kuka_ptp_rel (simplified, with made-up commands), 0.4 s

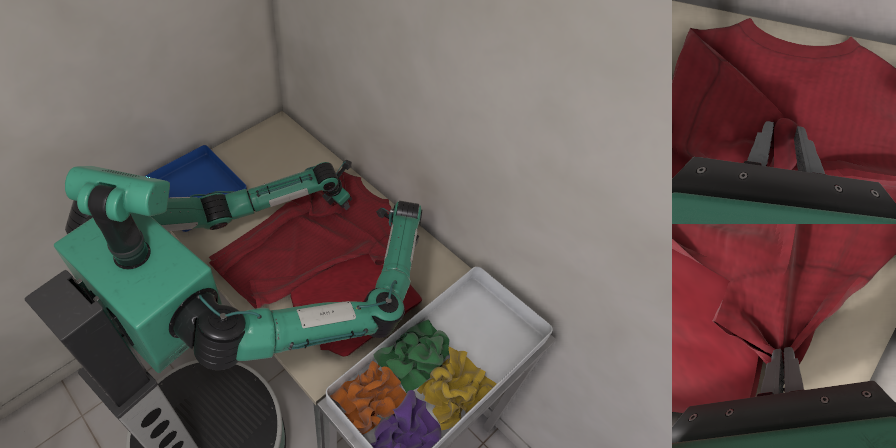R joints 71 31 -78 61 -105 83 -72, 741 -278 64, 0 0 -100, 98 20 0, 3. L joints 52 -4 -36 51 17 -77 22, 799 23 30, 37 -6 -93, -15 -99 0, 28. Torso joints 691. Base. Camera -163 -810 1543, 46 41 -79, 67 -74 0

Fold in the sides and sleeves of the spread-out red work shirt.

R: GRIP(1.6)
L: PTP_REL {A1 0.00, A2 0.32, A3 0.15, A4 0.22, A5 0.16, A6 -0.20, A7 -0.27}
L: GRIP(17.3)
